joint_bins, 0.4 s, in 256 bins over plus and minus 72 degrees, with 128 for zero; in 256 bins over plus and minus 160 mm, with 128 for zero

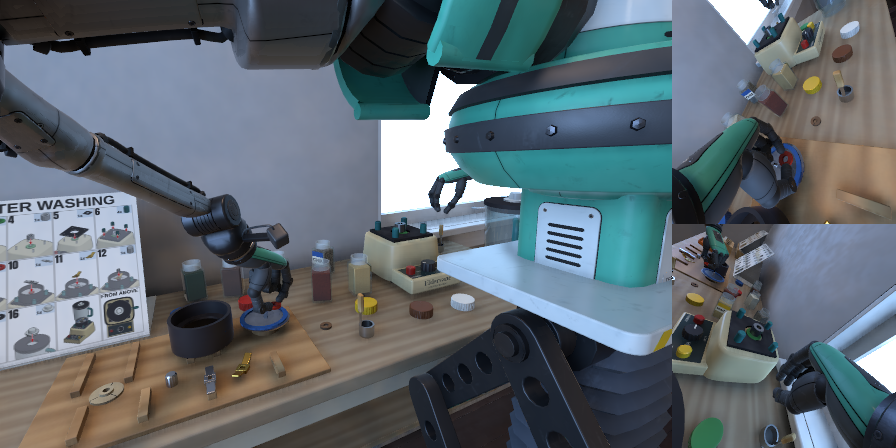R joints -61 139 14 77 -148 -45 -119, 539 -271 150, 12 24 -96, 42 87 26, 10, tips 15 35 124, 21 59 125, 4 60 125, -12 60 122, -27 62 109. L joints -10 86 -24 121 81 -25 -22, 342 276 53, 0 0 -100, -67 74 0, 8, tips 18 -30 107, 18 -62 108, 7 -45 65, -10 -41 58, -22 -41 52. Torso joints 338. Base. Camera -214 372 343, 90 -36 -24, -38 -92 -3

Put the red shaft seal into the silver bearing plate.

128 128 128 128 128 128 128 26 128 128 128 128 128 128 128 128 128 128 128 128 128 128 128 128 122 130 127 100 125 165 0 128 128 128 128 128 128 128 128 128 128 128 128 128 128 128 128 128 128 128
